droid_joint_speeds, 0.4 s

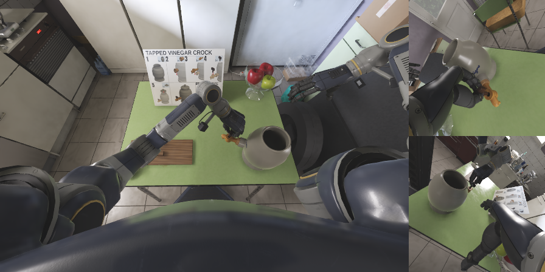R joints 71 86 -83 55 119 -102 -102, 440 -450 261, 0 0 -100, -1 100 0, 96, tips 15 -29 113, 21 123 113, 4 124 114, -12 124 111, -29 119 90. L joints -7 42 -47 82 59 -85 -62, 372 -143 152, 14 -7 -99, 51 86 1, 8, tips 15 -35 124, 23 -59 125, 6 -57 126, -10 -42 56, -22 -42 51. Torso joints 613. Base. Camera 96 -6 693, 44 -2 -90, -6 -100 0

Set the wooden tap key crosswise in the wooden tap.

[0.00, 0.00, 0.00, 0.00, 0.00, 0.00, 0.00, 0.00, 0.000, 0.000, 0.000, 0.000, 0.000, 0.000, 0.000, 0.000, 0.000, 0.000, 0.000, 0.000, 0.000, 0.000, 0.000, 0.06, -0.10, 0.00, 0.08, -0.05, 0.07, 0.00, 1.00, 0.000, 0.000, 0.000, 0.000, 0.000, 0.000, 0.000, 0.000, 0.000, 0.000, 0.000, 0.000, 0.000, 0.000, 0.000, 0.000, 0.000, 0.000, 0.000]
